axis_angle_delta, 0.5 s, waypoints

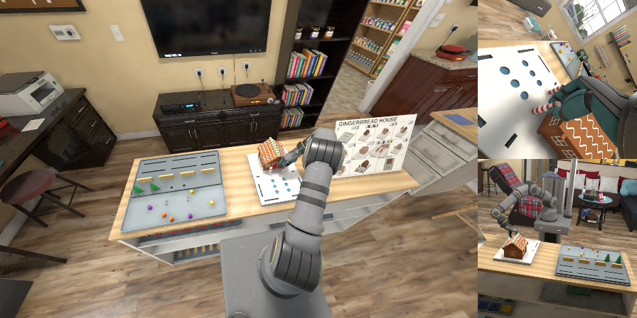R 469 -171 918, 13 10 -99, -11 99 9, 3, tips 12 31 104, 20 48 106, 6 46 105. Base. Camera 16 145 1554, 64 -11 -76, -17 -98 0

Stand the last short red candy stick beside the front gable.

position: 0.0 0.0 -0.7; gripper: 0.0; thumb: 0.1 0.3 -0.1; index: 0.0 -0.4 -0.1; middle: 0.0 -0.1 0.0
base: 0.0 0.0 0.0
